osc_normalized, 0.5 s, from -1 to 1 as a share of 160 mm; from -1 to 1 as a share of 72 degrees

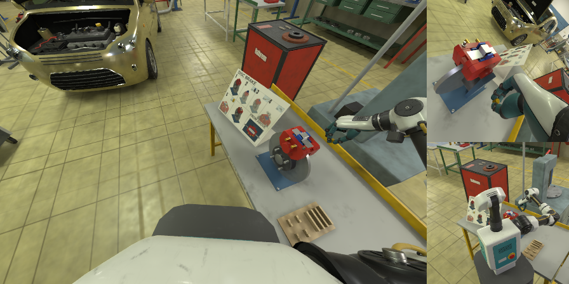R 442 -470 1005, -2 -3 -100, 69 73 -4, 4, tips 14 36 124, 24 54 126, 6 57 125, -10 42 56, -22 42 51. Base. Camera 72 -2 1478, 58 4 -82, 5 -100 -1

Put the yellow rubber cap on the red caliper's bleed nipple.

[-0.253, 0.602, 0.435, 0.001, -0.019, 0.211, 1.00, 0.000, 0.000, 0.000, 0.000, 0.000, 0.000, 0.000, 0.000, 0.000, 0.000, 0.000, 0.000, 0.000, 0.000, 0.000, 0.000, 0.000, 0.000]
